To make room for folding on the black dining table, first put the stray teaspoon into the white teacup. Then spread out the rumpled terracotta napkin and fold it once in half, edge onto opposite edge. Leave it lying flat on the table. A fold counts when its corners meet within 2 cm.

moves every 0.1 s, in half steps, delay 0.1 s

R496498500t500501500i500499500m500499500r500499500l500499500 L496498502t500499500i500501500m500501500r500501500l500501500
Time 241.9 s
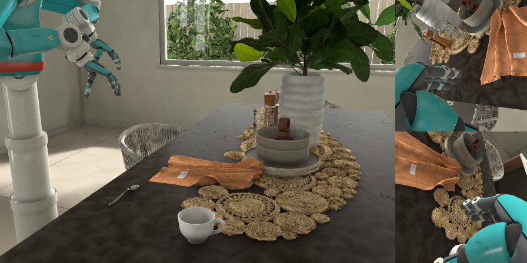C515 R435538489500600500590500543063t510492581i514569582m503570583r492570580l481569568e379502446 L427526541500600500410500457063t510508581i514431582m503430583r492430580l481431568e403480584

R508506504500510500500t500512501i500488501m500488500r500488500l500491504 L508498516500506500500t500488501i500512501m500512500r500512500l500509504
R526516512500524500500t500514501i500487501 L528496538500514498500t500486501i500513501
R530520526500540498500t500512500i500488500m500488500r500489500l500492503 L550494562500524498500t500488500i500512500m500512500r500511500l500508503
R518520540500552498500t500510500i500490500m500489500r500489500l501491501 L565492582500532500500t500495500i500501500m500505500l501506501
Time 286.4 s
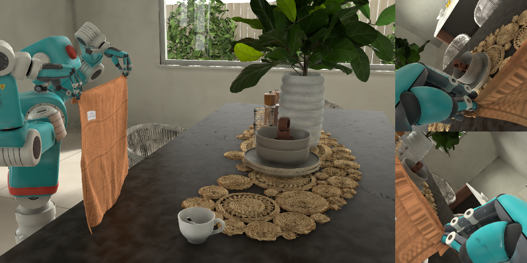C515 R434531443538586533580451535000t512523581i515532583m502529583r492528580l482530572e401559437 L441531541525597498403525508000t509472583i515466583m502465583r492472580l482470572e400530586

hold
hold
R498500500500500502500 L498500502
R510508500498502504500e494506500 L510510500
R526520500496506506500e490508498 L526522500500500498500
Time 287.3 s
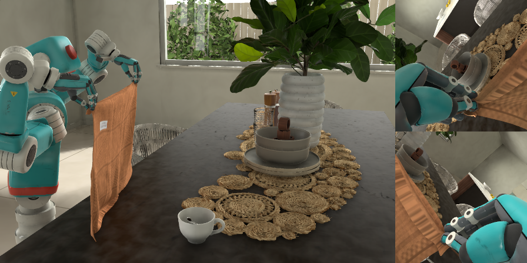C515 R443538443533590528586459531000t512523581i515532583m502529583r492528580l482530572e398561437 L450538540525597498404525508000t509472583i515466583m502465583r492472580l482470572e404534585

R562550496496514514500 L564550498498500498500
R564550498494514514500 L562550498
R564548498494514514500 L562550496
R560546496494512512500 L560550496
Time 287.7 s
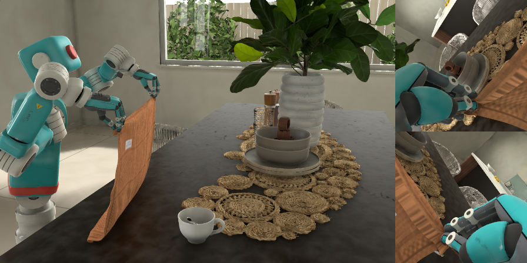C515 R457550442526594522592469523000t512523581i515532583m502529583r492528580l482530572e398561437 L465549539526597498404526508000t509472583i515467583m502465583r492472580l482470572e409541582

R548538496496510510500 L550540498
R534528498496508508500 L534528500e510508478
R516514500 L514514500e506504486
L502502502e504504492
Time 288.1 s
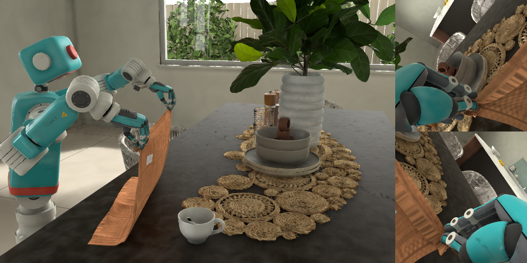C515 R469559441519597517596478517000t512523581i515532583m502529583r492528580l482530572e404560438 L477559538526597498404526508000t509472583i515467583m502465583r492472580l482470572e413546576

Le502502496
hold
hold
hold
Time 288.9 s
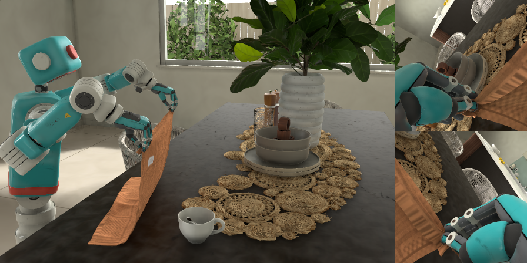C515 R469559441519597516596478517000t512523581i515532583m502529583r492528580l482530572e403560438 L477559538526596498404526508000t509472583i515467583m502465583r492472580l482470572e413546576

R494518500 L494518500
R492540500 L492540498
R490558498 L492560498
R486570498500502502500 L490572498
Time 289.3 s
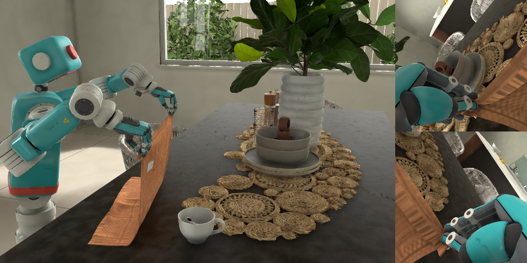C515 R468565440519597516596478517000t512523581i515532583m502529583r492528580l482530572e399563437 L477565538526596498404526508000t509472583i515467583m502465583r492472580l482470572e414550578

R480574498498504504500 L482576498500500502500
R472570500496506506500 L474572500500500506500e500532512
R462566502496508512500 L464568502500500510500e496526516
R454562504494510516500 L458566502500500512500
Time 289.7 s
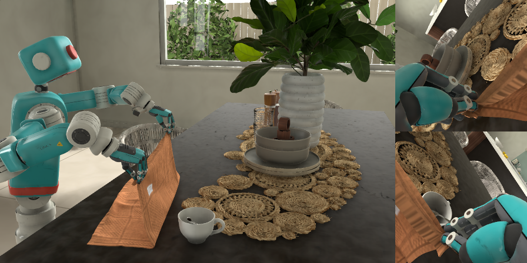C515 R464581440516598514597482514000t512523581i515532583m502529583r492528580l482530572e389566438 L473580537523597498403523508000t509472583i515467583m502465583r492472580l482470572e413558582

R450560504492514520500 L454562504500500514500
R448558506492514520500 L452558504502500514500
R446556506492514520500e464500508 L452556504502500514500
R446556506492514520500e470502508 L452556506502500516500
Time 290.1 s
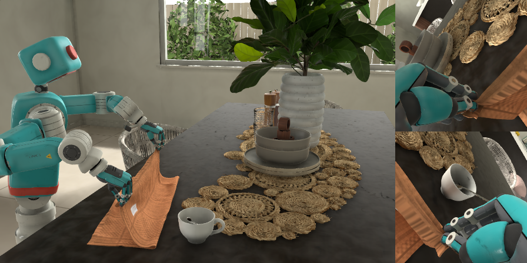C515 R453594441503600508600496505000t512523581i515532583m502529583r492528580l482530572e380566439 L463594538514599499401514508000t509472583i515467583m502465583r492472580l482470572e411564586

R448556506490514520500e472500508 L452556504500502516500
R450554504490514520500 L452554504500502514500
R460542504494512516500 L462544504500500510500
R472526504496506510500 L476528502502500508500
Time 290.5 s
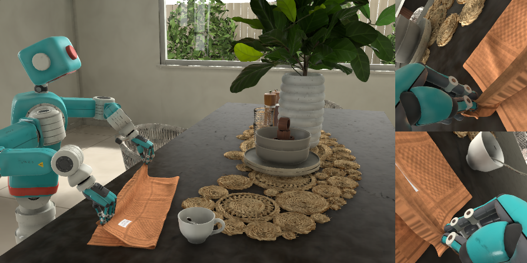C515 R443605442491600502599509495000t512523581i515532583m502529583r492528580l482530572e375566441 L454605539504600499400504509000t509472583i515467583m502465583r492472580l482470572e409568588

R484512502498502506500 L488512500
R494504500 L494502502
hold
R498498500
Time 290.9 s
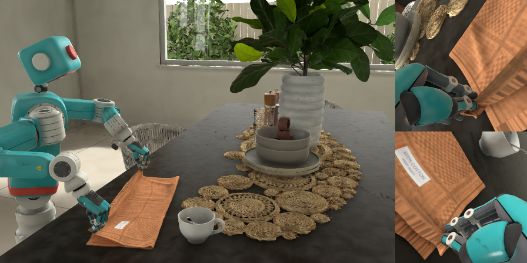C515 R440609442486599501599514492000t512523581i515532583m502529583r492528580l482530572e374566442 L451609539500600500400500509000t509472583i515467583m502465583r492472580l482470572e409570589

L498498500
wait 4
R494510500 L496510504
R492522500e504498498 L496522504
R492524500e506494498 L496526504
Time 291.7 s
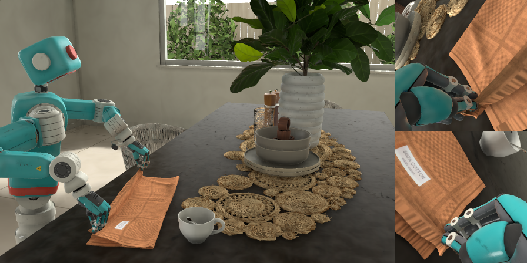C515 R440610442486599501599514492000t512523581i515532583m502529583r492528580l482530572e374566442 L451610539500600500400500509000t509472583i515467583m502465583r492472580l482470572e409571589

R494520498e504494498 L496522504
R498510500e506498498 L498512502e500506500
R498502500 L498502502e500494498
hold
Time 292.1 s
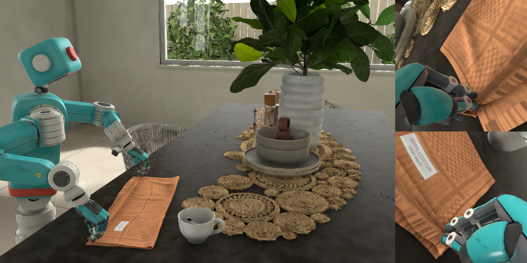C515 R439614442485599501599515492000t512523581i515532583m502529583r492528580l482530572e374565442 L451614539500600500400500509000t509472583i515467583m502465583r492472580l482470572e408573589

hold
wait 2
Rt505535474i494476483r500501500 Lt509460467i496524484
Rt503528483i497485490m501495495r499506501l498505501 Lt506469480i497516491m501507496r499495501l498496501
Rt500509497i499502499m500510499r498517502l498514502 Lt503489494i499498499m501494499r499486502l497485502
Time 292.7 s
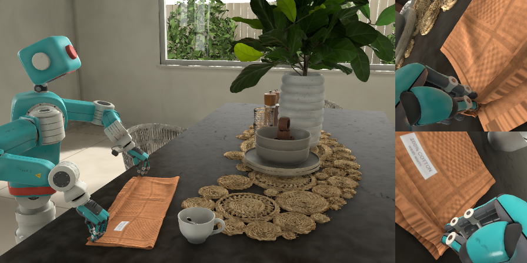C515 R439614442486599501599514492000t512523581i515532583m502529583r492528580l482530572e374565442 L451614539500600500400500509000t509472583i515467583m502465583r492472580l482470572e408573589

Rt498490501i500515501m500517500r499521501l499518501 Lt501512499i500485500m501487499r499480501l499481500
Rt498486502i499517500m500517500l501517499 Lt501518499i499483499m501487499r501482500l500483499
Rt498484502i499515499m500514500r501508499 Lt501522499i499485498m501489500r501493499l502491498
Rt499493500i499507499m500507499r501503499l501504499 Lt500511500i499494499m501495500r501496499l502496499
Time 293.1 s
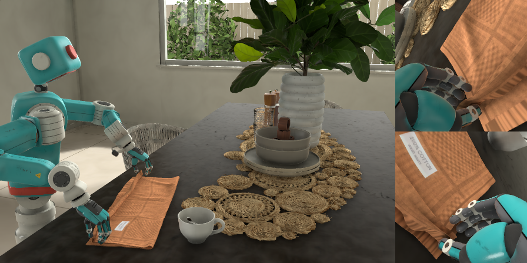C515 R439614442486599501599514492026t510513582i514549583m503548583r491550581l481551573e374565442 L451614540500600500400500509026t510486582i514450582m502451582r491451581l481450572e408573589

Ri500501500m500502500l501501499 Lt500503500i500500501
Rt500501500 Lt500499501i500502501
Lm500501501
R498496500i500499500 L498496500
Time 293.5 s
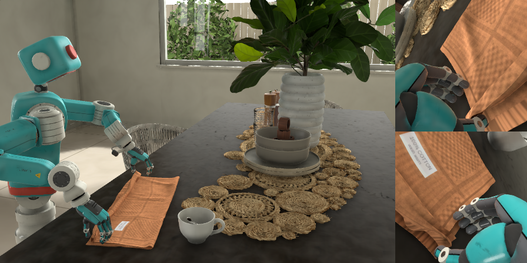C515 R439614442486599501599515492029t510511582i514551583m502550583r492551580l482551572e374565442 L451614540500600500400500509030t510489582i514449583m503449582r492450580l482449572e408573589

R498484500e502484498 L498484502
R498470496e502470498 L498470506
R496452492e502466500 L498452512
R496438484 L500438518
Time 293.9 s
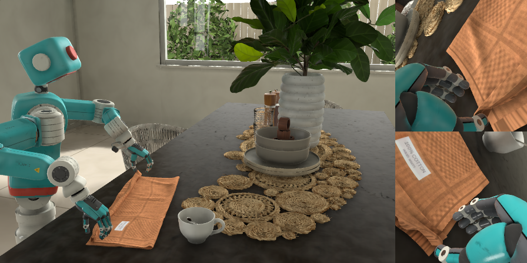C515 R439610441485599501599515492028t510512582i514550583m502550583r492551580l482551572e374561442 L451610540500600500400500509029t510489582i514450583m503450583r492450580l482449572e408571590

R494432478 L500434524
R494436474e496490502 L500436528
R494448476 L500448524
R496462482 L500462518
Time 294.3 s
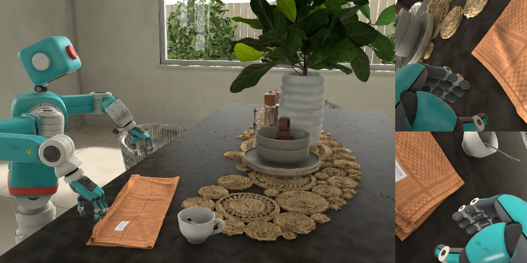C515 R438595436486599501599514492028t510512582i514550583m502550583r492551580l482551572e372556442 L452595546500600500400500509029t510489582i514450583m503450583r492450580l482449572e406562594

R496480490 L498480510
R496492498
hold
hold
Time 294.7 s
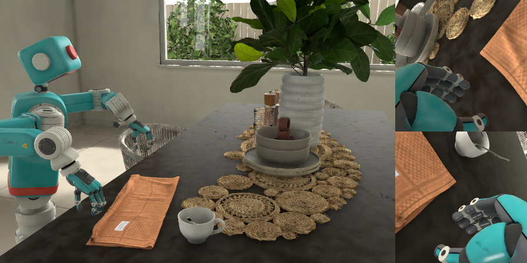C515 R438593434485599501599515492028t510512582i514550583m502550583r492551580l482551572e372556442 L452593547500600500400500509029t510489582i514450583m503450583r492450580l482449572e405561595

hold
hold
L498498502
hold
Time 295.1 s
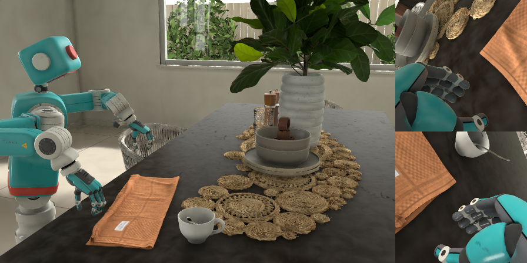C515 R438593434485599501599515492028t510512582i514550583m502550583r492551580l482551572e372556442 L452593547500600500400500509029t510489582i514450583m503450583r492450580l482449572e405561595

hold
hold
hold
hold
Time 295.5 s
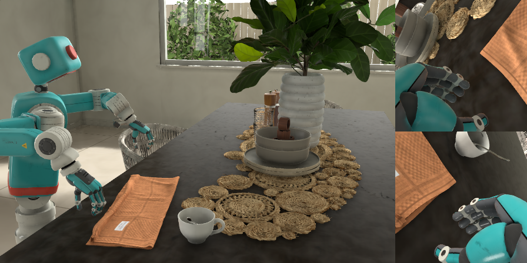C515 R438593434485599501599515492028t510512582i514550583m502550583r492551580l482551572e372556442 L452593547500600500400500509029t510489582i514450583m503450583r492450580l482449572e405561595

done
